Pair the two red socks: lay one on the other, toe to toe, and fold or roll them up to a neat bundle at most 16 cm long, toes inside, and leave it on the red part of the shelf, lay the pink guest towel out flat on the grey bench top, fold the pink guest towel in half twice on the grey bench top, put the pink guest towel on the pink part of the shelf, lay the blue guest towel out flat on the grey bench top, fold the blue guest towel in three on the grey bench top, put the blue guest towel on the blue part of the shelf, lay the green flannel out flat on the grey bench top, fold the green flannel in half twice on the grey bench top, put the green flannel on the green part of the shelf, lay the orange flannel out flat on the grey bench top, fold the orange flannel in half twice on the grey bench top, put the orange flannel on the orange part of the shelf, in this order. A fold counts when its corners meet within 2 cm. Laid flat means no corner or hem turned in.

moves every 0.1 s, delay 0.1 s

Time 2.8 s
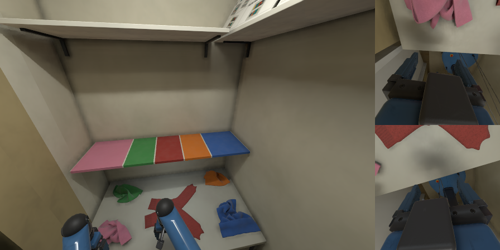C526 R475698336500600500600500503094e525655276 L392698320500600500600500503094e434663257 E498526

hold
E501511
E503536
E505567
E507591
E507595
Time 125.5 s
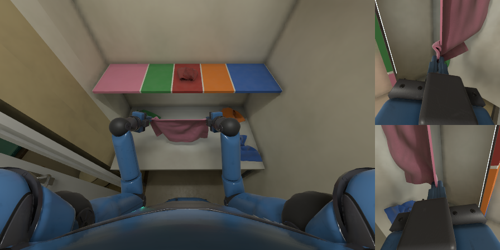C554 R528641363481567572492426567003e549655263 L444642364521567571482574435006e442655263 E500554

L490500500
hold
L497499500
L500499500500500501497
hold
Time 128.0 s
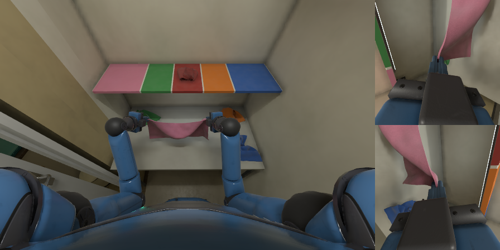C554 R528641363482567572492426567003e549655263 L441642364520567571482574435004e441655264 E500554

hold
hold
hold
hold
hold
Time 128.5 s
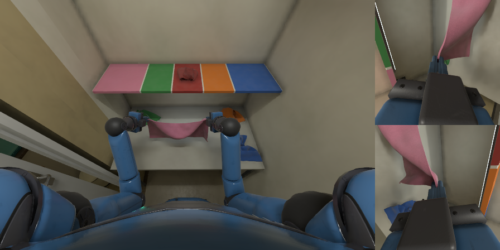C554 R528641363482567572492426567003e549655263 L441642364520567571482574435004e441655264 E500554

hold
hold
hold
hold
hold
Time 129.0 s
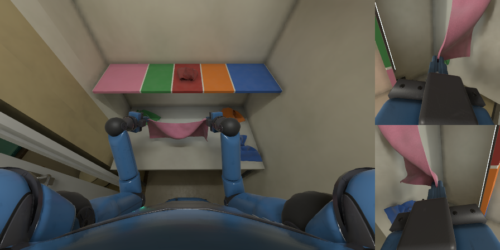C554 R528641363482567572492426567003e549655263 L441642364520567571482574435004e441655264 E500554

hold
hold
hold
hold
hold
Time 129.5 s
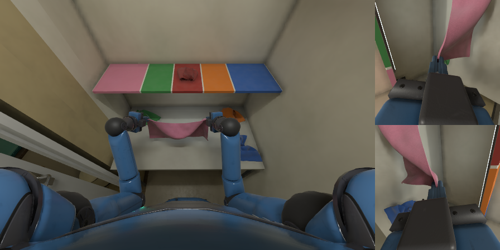C554 R528641363482567572492426567003e549655263 L441642364520567571482574435004e441655264 E500554

hold
hold
hold
hold
hold
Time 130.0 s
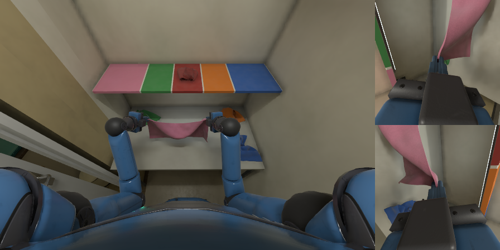C554 R528641363482567572492426567003e549655263 L441642364520567571482574435004e441655264 E500554

hold
hold
hold
hold
hold
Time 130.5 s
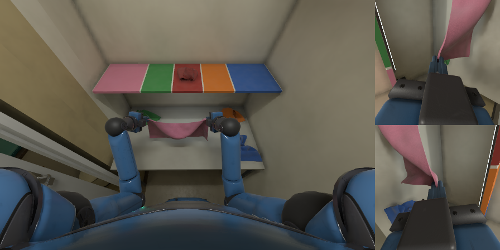C554 R528641363482567572492426567003e549655263 L441642364520567571482574435004e441655264 E500554

hold
hold
hold
R501500502501500500507 L500500502501500500507
R503501505 L501501505
R505502507502500499500 L502502508501499499500
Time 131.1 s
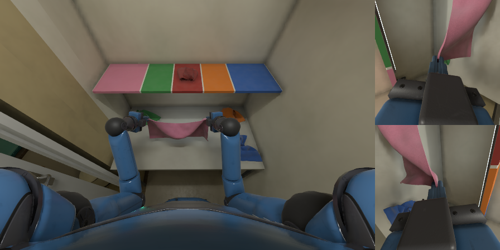C554 R529641364482567572492426567004e549655263 L441642365520567572482574436004e441655264 E500554

R507502509 L502502510502499499500
R508502511502500499500 L502502510502499500500
R508501512503500499500 L502502511502499500500
R509502512503500499500 L502503511502499499500
R509503512502500499500 L502503511502499499500
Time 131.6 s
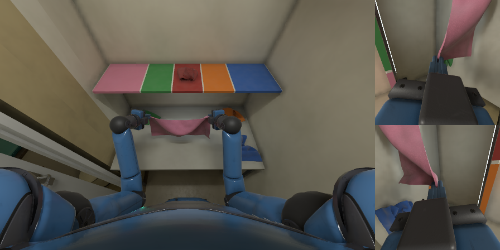C554 R533643370483564575490423563004e550655264 L442643371519564574484577438004e441654265 E500554

R509503512502500499500 L502503511502499500500
R509503511503500499500 L503503512503499500500
R509502511503500499500 L503503512503499499500
R509502511502500499500 L502502511502498499500
R508502511502500500500 L502502511502499500500
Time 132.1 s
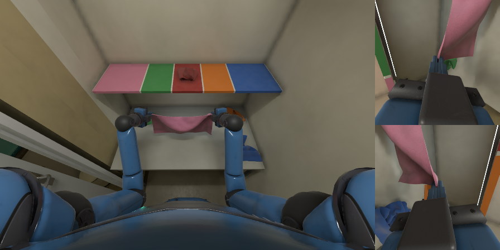C554 R538644377484561577489421560004e551654266 L444645378518561577486579441004e442654267 E500554

R506503509503500500500 L502502510502499500500
R505502507 L502502508
R504501505501500499500 L502501505
L501500503501500500500
R501500500
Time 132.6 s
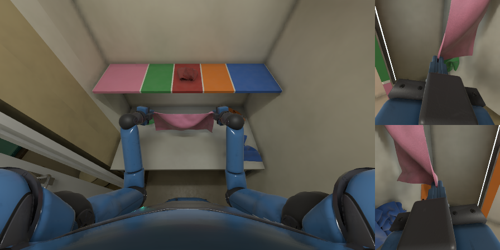C554 R541645381484559579488420558004e551654267 L445646382518559579487581442004e442654268 E500554

hold
hold
hold
hold
hold
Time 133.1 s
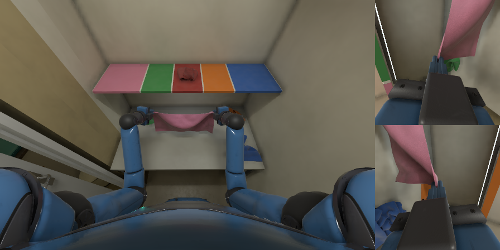C554 R541646381484559579488420558004e552654267 L445646382518559579487581442004e442654268 E500554

hold
hold
hold
hold
hold
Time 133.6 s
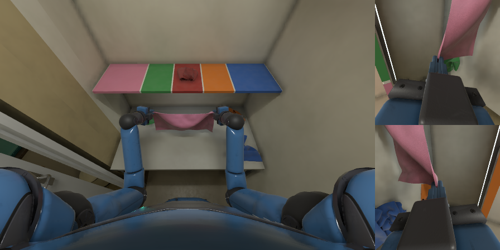C554 R541646381484559579488420558004e552654267 L445646382518559579487581442004e442654268 E500554

hold
hold
hold
hold
hold
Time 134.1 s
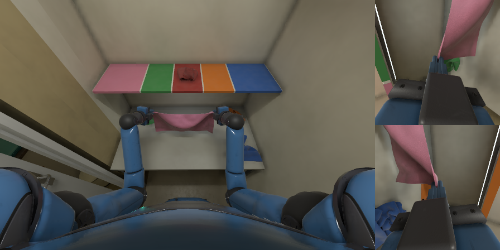C554 R541646381484559579488420558004e552654267 L445646382518559579487581442004e442654268 E500554

hold
hold
hold
hold
hold
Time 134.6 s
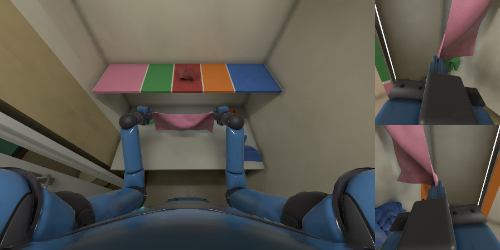C554 R541646381484559579488420558004e552654267 L445646382518559579487581442004e442654268 E500554

hold
hold
hold
hold
hold
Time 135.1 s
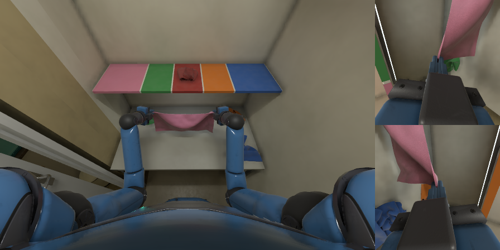C554 R541646381484559579488420558004e552654267 L445646382518559579487581442004e442654268 E500554

hold
hold
hold
hold
hold
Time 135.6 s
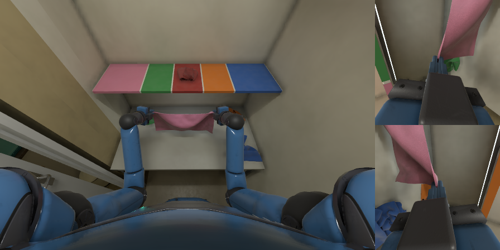C554 R541646381484559579488420558004e552654267 L445646382518559579487581442004e442654268 E500554

hold
hold
hold
hold
hold
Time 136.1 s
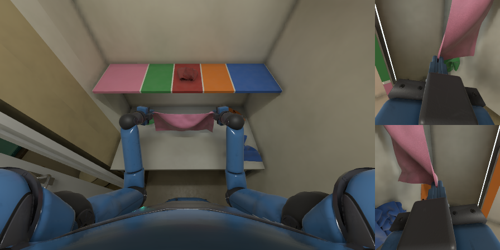C554 R541646381484559579488420558004e552654267 L445646382518559579487581442004e442654268 E500554

hold
hold
hold
hold
hold
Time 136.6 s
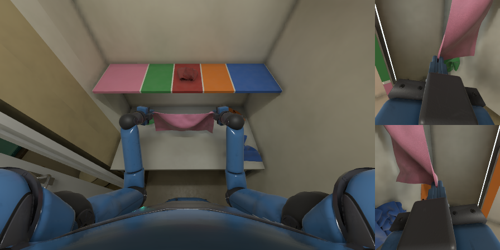C554 R541646381484559579488420558004e552654267 L445646382518559579487581442004e442654268 E500554

hold
hold
R502500505 L501500505
R504502511501500500500 L502501510
R505503516 L503503514501499499500
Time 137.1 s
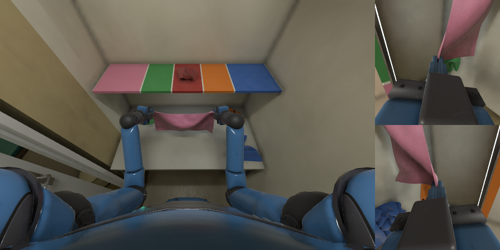C554 R542646383484559579488419558004e552654269 L445646384518559579487581442004e442653270 E500554

R506503518501501500500 L504504517
R507504517501501500500 L504504517501499500500
R507505515502501501500 L504504515502499500500
R507505511502501501500 L504505511
R507505508 L503505508501499500500
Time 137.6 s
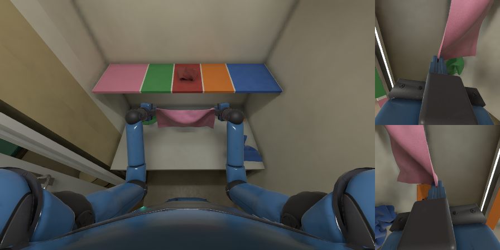C554 R545649391485557581490418556004e553652273 L447649392517557580489582444004e442652274 E500554

R506505506501501500500 L503505507501499500500
R504506505502501500500 L503505506502499500500
R503506504502501500500 L502506504
R503506502501501500500 L502506502
R502505500 L501506500501499499500
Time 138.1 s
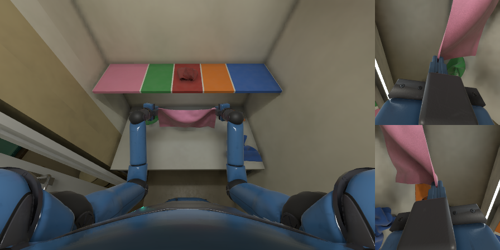C554 R547652394486555582491417555004e553652273 L449652395516556582489583445004e443652274 E500554

R501506498500501500500 L500507498
R500506493 L500506493500499500500
R500506487499501500500 L500505488498499501500
R500506482498502500500 L499506482498499501500
R500507478 L499507478498499500500
